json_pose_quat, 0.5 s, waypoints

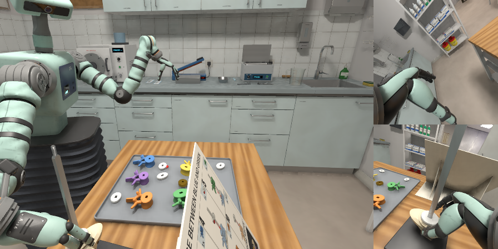R 267 -673 971, 22 43 -87, 89 -45 0, 32, tips 13 9 105, 13 70 106, 5 37 62. L 535 167 1108, 0 0 -100, -100 0 0, 81, tips 13 10 103, 18 -89 104, 3 -90 105. Base. Camera 417 -988 1305, 17 91 -37, 98 -19 -1
{"right": {"position": [0.267, -0.673, 0.971], "rotation": [0.131, -0.823, -0.509, -0.215], "gripper": 0.032, "thumb": [0.013, 0.009, 0.105], "index": [0.013, 0.070, 0.106], "middle": [0.005, 0.037, 0.062]}, "left": {"position": [0.535, 0.167, 1.108], "rotation": [0.000, -0.707, 0.707, 0.002], "gripper": 0.081, "thumb": [0.013, 0.010, 0.103], "index": [0.018, -0.089, 0.104], "middle": [0.003, -0.090, 0.105]}, "base": [0.000, 0.000, 0.000]}

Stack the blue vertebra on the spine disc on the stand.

{"right": {"position": [0.257, -0.691, 1.079], "rotation": [0.140, -0.810, -0.535, -0.195], "gripper": 0.039, "thumb": [0.013, 0.002, 0.105], "index": [0.013, 0.076, 0.106]}}
